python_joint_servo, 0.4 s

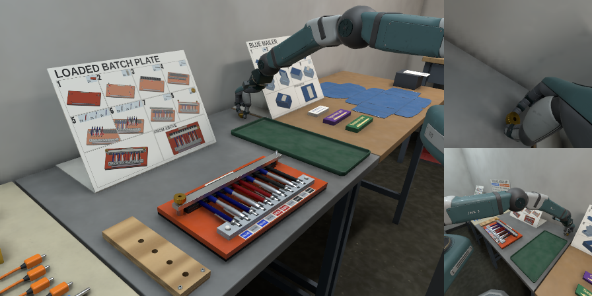R joints 60 81 40 22 0, 464 -664 16, 0 0 -100, 50 -86 0, 8, tips 15 31 124, 16 64 125, 6 44 68. Torso joints 727. Base. Camera 570 596 460, -3 -91 -42, -100 1 5
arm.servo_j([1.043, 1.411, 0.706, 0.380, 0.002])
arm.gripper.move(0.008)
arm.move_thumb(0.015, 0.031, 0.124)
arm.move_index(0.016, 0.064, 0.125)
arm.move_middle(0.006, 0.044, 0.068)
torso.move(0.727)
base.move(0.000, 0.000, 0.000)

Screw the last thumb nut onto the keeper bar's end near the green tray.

arm.servo_j([1.042, 1.304, 0.788, 0.405, 0.003])
arm.gripper.move(0.000)
arm.move_thumb(0.017, 0.051, 0.117)
arm.move_index(0.018, 0.045, 0.119)
arm.move_middle(0.006, 0.044, 0.064)
